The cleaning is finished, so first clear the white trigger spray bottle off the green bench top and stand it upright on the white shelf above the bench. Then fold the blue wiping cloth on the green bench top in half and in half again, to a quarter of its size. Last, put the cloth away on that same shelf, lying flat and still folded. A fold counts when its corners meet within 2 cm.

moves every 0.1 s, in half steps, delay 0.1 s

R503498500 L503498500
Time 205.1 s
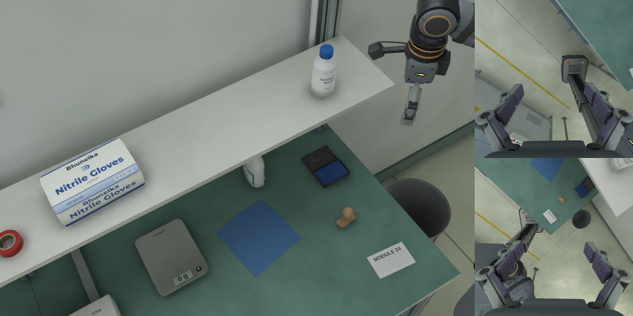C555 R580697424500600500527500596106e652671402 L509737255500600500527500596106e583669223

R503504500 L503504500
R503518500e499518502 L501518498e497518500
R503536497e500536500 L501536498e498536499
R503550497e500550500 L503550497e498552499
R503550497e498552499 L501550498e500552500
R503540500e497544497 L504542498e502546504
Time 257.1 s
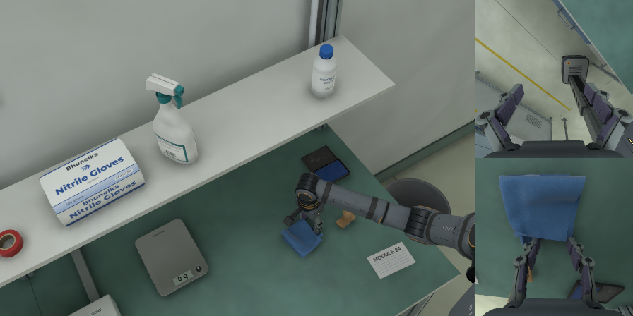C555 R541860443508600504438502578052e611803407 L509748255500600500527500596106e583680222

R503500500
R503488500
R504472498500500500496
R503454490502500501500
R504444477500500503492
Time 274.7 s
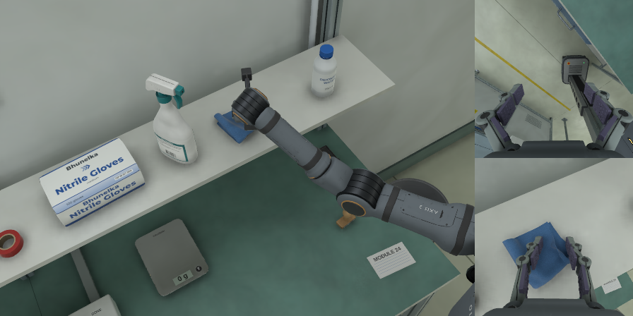C555 R497749465496581559600501504046e560747401 L509748255500600500527500596106e583680222

R502476501
R503452500
R505432494502500501508
R507418485
R509412476502500501518
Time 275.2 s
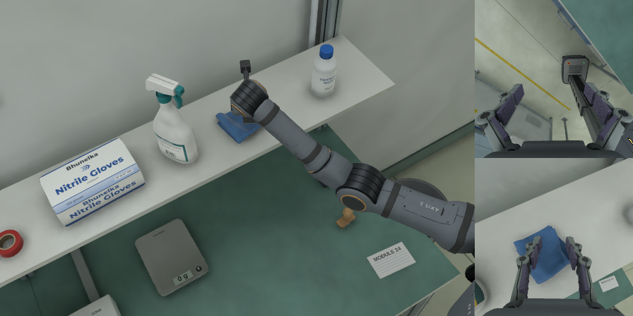C555 R497740465496581559600501504048e560739400 L508748255500600500527500596106e583680222

R510410469
R511412468500500500512
R510424469
R509438474
R509462484
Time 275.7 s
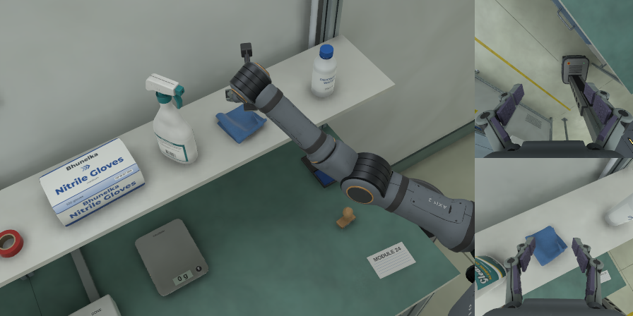C555 R498724459496581559600501504070e560726397 L509748255500600500527500596106e583680222

hold
R505494497
hold
hold
hold
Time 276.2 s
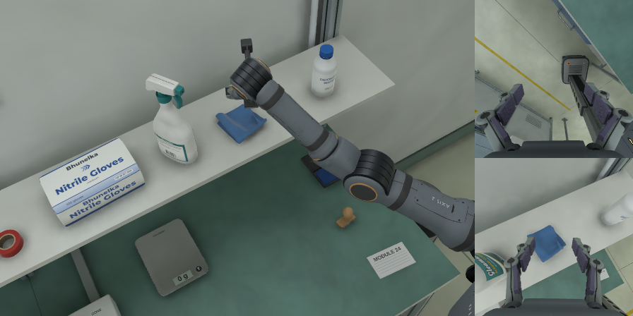C555 R498720458496581559600501504070e561721396 L508748255500600500527500596106e583680222

hold
R506500500
R507500501
R507500501
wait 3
R505502504504492498496
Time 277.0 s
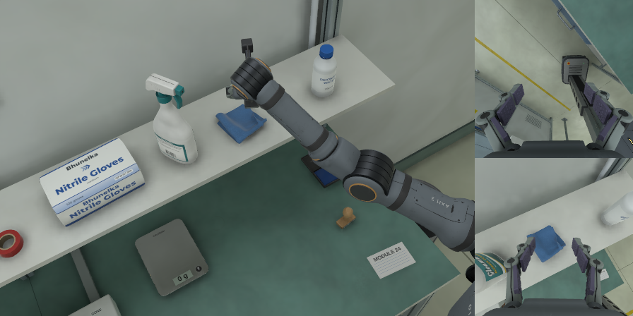C555 R498720458496581559600501504070e561722396 L509748255500600500527500596106e583680222

R501504511508484496487
R498510521515470494500
R493512530521460491478
R491516539527448489500
R488518545533440486479
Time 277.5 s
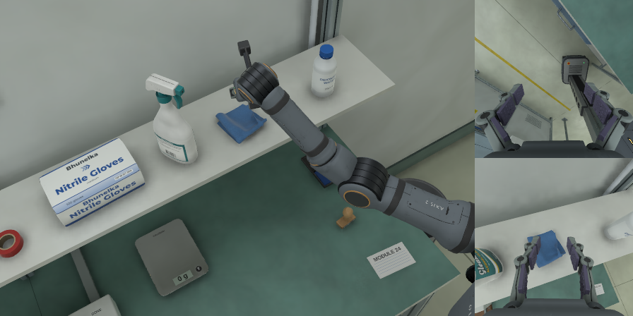C555 R497722461488576564597496523046e559731398 L508748255500600500527500596106e583680222

R487520549537434487500
R486520551538432485480
R485522552538432485500
R485524552538430485488
R485530552538430485500
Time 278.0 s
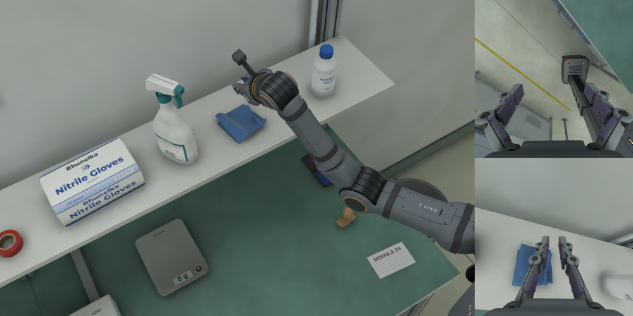C555 R493727472461560570574475562017e563751405 L509748255500600500527500596106e583680222

R483536551537430487497
R483542551536432486500
R484546550534434487500
R488544545530440489500
R489540538526448491500
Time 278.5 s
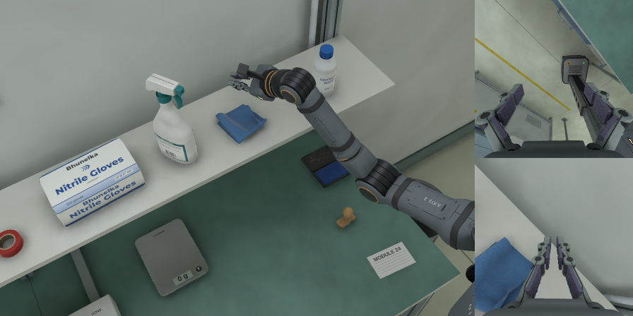C555 R489735483434548558533449579010e576762418 L509748255500600500527500596106e583680222

R492530528519460493500
R496522520515472494500
R499512510
hold
R501500498500498500500
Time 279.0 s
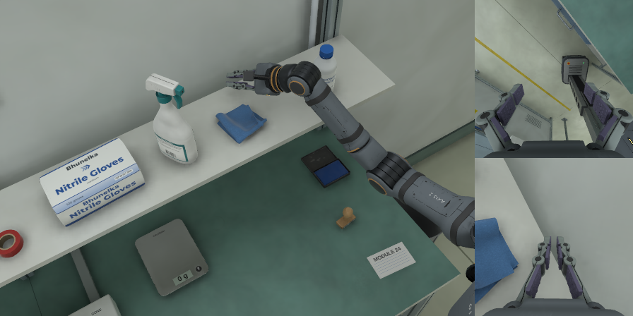C555 R487741489424545547511438577010e584764423 L509748255500600500527500596106e583680222

hold
R503498500
hold
R504494498500500500509
R509478486
R516456474500500500522
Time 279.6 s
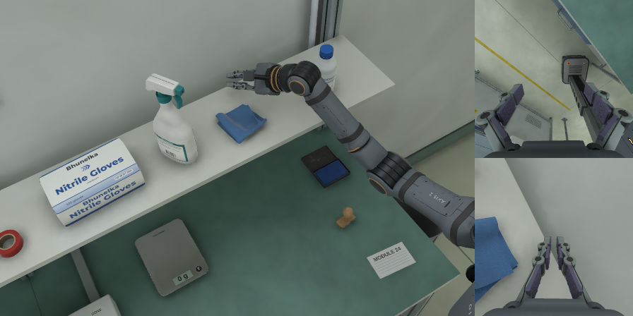C555 R487741489424545546510438578015e584764424 L509748255500600500527500596106e583680222

R526436457
R533428442500500500522
R542432425
R547440414500500500522
R551454405
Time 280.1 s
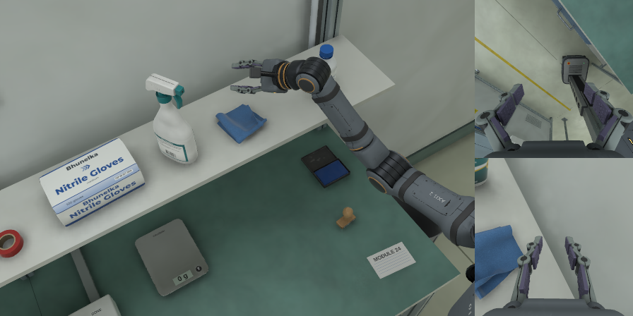C555 R492730480424545547511438577048e584763424 L509748255500600500527500596106e583680222

R554464399500500500520
R555472397
R554474399498498499514
R548478412
R537484432
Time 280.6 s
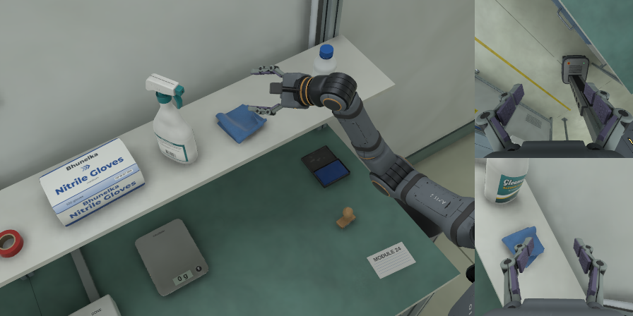C555 R504721457424544547511437577080e587767424 L509748255500600500527500596106e583680222

R522492458
hold
hold
hold
R504498498
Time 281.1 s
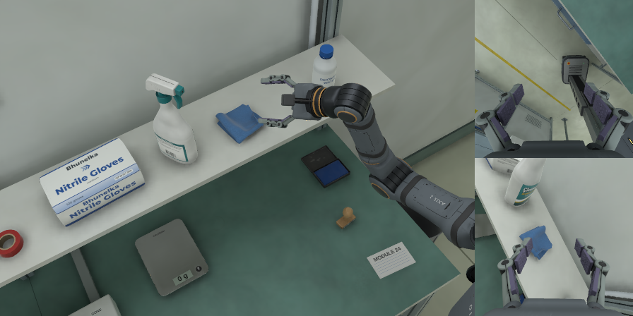C555 R508720450424545546511438577080e586768423 L509748255500600500527500596106e583680222

hold
hold
hold
hold
hold
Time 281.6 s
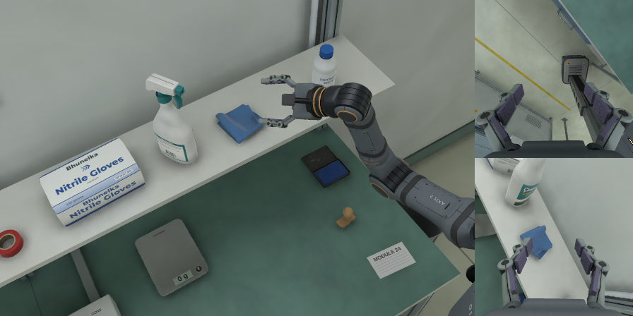C555 R508720450424545546510438578080e586768423 L509748255500600500527500596106e583680222

hold
hold
hold
hold
hold
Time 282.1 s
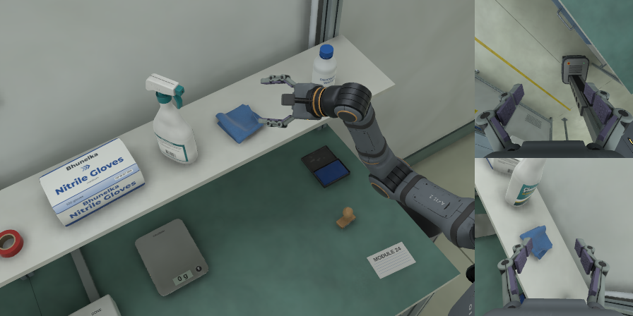C555 R508720450424545546510438578080e586768423 L509748255500600500527500596106e583680222

hold
hold
hold
hold
hold
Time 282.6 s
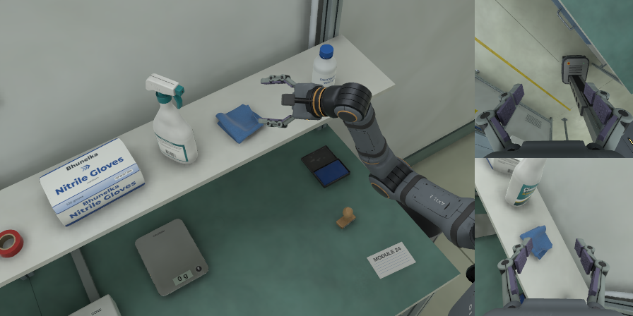C555 R508720450424545546510438578080e586768423 L509748255500600500527500596106e583680222

done
